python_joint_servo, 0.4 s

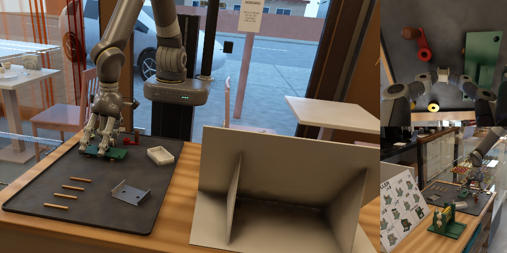R joints 12 22 -3 123 -9 41 -22, 486 -113 33, 0 0 -100, 100 -9 0, 17, tips 0 -23 175, 30 116 164, 0 18 177, -30 120 161. Torso joints 755. Base. Camera 1291 245 464, -91 -10 -39, -14 99 9
arm.servo_j([0.209, 0.376, -0.057, 2.144, -0.152, 0.720, -0.382])
arm.gripper.move(0.017)
arm.move_thumb(0.000, -0.023, 0.175)
arm.move_index(0.030, 0.116, 0.164)
arm.move_middle(0.000, 0.018, 0.177)
arm.move_ring(-0.030, 0.120, 0.161)
torso.move(0.755)
base.move(0.000, 0.000, 0.000)

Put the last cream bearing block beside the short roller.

arm.servo_j([0.203, 0.344, -0.060, 2.139, -0.167, 0.763, -0.385])
arm.gripper.move(0.002)
arm.move_thumb(0.000, -0.005, 0.169)
arm.move_index(0.030, 0.110, 0.169)
arm.move_middle(0.000, -0.009, 0.165)
arm.move_ring(-0.030, 0.108, 0.170)
